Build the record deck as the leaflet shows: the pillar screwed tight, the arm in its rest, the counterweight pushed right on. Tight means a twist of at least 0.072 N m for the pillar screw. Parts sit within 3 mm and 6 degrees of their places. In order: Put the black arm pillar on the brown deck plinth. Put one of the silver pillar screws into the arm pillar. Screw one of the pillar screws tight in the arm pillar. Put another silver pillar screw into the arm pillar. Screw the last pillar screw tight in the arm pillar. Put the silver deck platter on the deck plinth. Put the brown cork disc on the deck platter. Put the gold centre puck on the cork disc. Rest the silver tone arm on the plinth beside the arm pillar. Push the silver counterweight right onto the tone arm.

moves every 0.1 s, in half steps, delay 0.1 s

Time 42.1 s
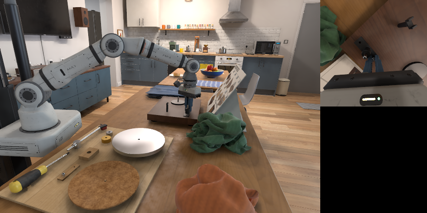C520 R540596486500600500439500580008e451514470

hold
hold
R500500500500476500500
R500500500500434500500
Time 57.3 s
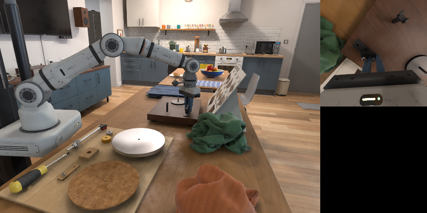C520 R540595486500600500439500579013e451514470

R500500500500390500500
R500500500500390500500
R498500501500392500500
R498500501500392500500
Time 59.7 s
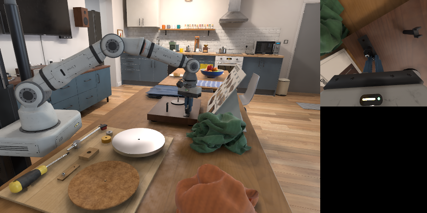C520 R540596486500600500432500574008e451514470

hold
R500502500500504500500
R498500501500492500500
R498500501500456500500
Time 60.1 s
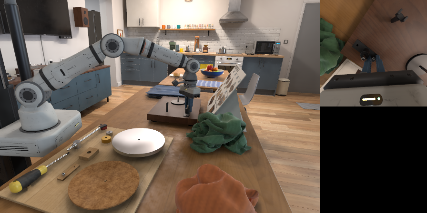C520 R540596486500600500448500586013e451514470

R500500500500416500500
R500500500500396500500
R500498500500392500500
R500500500500390500500
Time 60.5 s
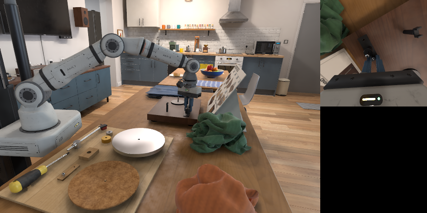C520 R540596486500600500414500551013e451514470

R499500498500390500500
R499500498500390500500
R500498500500398500500
R500498500500434500500
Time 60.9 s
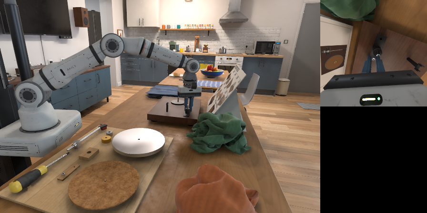C520 R540596486500600500403500475013e451514470

hold
hold
R500500500500500500494
hold
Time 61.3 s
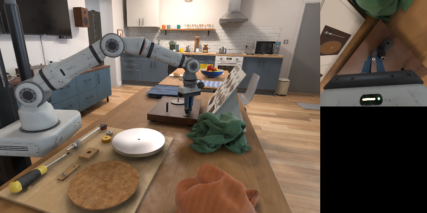C520 R540595486500600500415500448013e451514470

hold
hold
R500500500500508500500
R500500500500544500500
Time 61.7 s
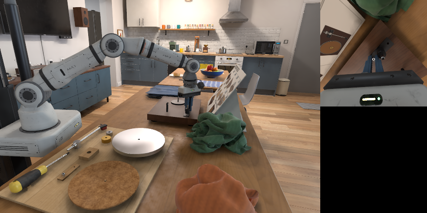C520 R540595486500600500415500448008e451514470

R498500501500584500500
R498500501500604500500
R498500501500608500500
R500500500500610500500
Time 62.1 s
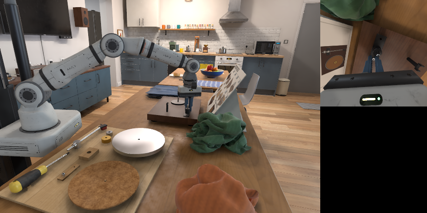C520 R540596486500600500400500495008e451514470

R500500500500610500500
R500498500500610500500
R500498500500602500504
R500498500499566498500
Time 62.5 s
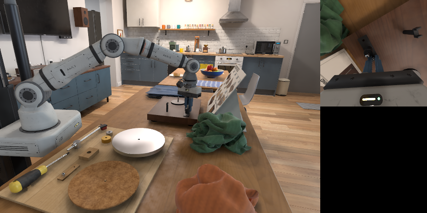C520 R540596486499600500426500567008e451515470

hold
hold
R500500500500492500500
R500500500500456500500
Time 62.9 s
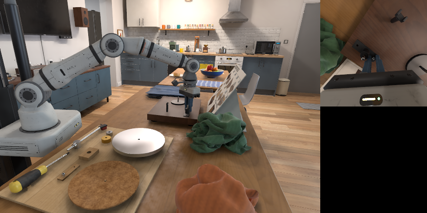C520 R540595486500600500448500586012e451514470

R500500500500416500500
R500500500500396500500
R500498500500392500500
R498498501501390502500
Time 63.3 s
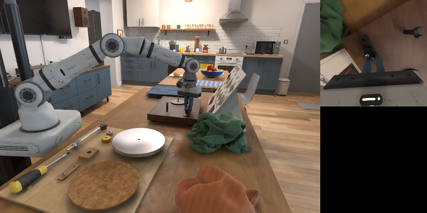C520 R540595486500600500414500551012e451514470

R497500500501390502500
R499500498500392500500
R500500500500398500500
R500498500500434500500
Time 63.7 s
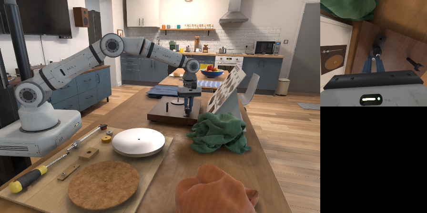C520 R540595486500600500406500466012e451514470

R500500500500474500500
hold
R500500500500500500495
hold
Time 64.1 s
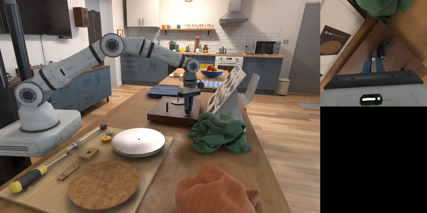C520 R540595486500600500415500448012e451514470

hold
hold
R498498501500508500500
R498498501500544500497
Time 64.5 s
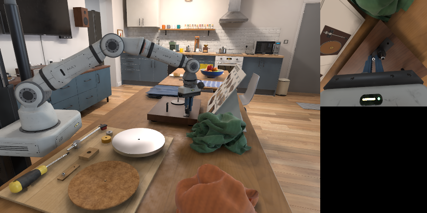C520 R540596486500600500415500448008e451514470

R500498500500584500500
R500498500500604500500
R500498500500608500500
R500500500500610500500
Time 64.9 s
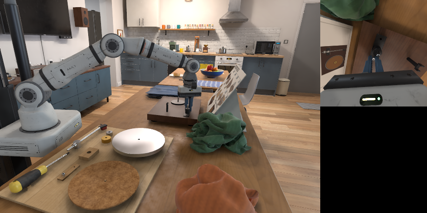C520 R540596486500600500400500504008e451514470

R500500500500610500500
R500500500500610500500
R500498500499602498505
R500498500499566498500
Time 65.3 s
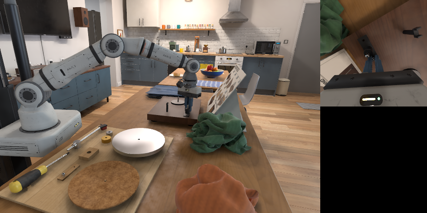C520 R540596486499600500426500567008e451515470

hold
hold
R500500500
hold
hold
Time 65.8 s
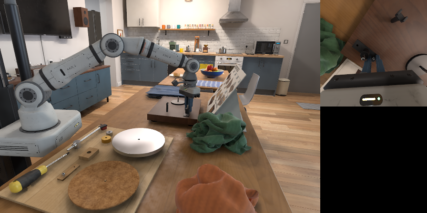C520 R540595486500600500448500586013e451514470

R500500500500456500500
R500500500500414500500
R500500500500392500500
R500500500500392500500
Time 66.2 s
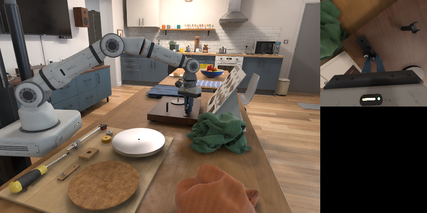C520 R540596486500600500419500559013e451514470

R500498500500390500500
R500498500500390500500
R499498498500390500500
R499500498498398501500
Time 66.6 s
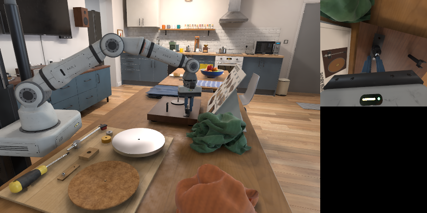C520 R540595486501600500403501475013e451514470

R500500500498436501500
R500500503500474500500
hold
R499498498500500500495
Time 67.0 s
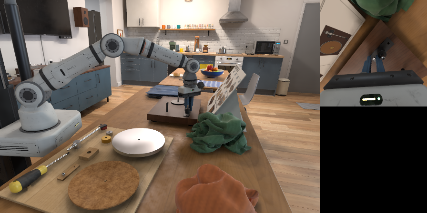C520 R540596486500600500415500448013e451514470

hold
R500500500
hold
R500500500500508500497
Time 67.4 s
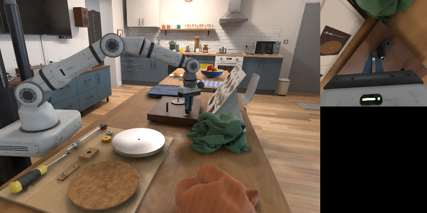C520 R540595486500600499415500448008e451514470

R500500500500544500500
R498500501500584500500
R501500502502604499500
R501500502502608499500
